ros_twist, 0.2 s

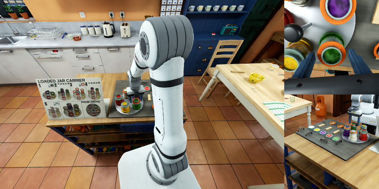R 474 28 106, 0 0 -100, -6 -100 0, 66. Camera 0 127 686, 65 -20 -73, -29 -96 0

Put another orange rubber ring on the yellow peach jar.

twist: {linear: {x: 0.000, y: -0.002, z: 0.044}, angular: {x: 0.00, y: 0.00, z: 0.00}}
gripper: {position: 0.066}
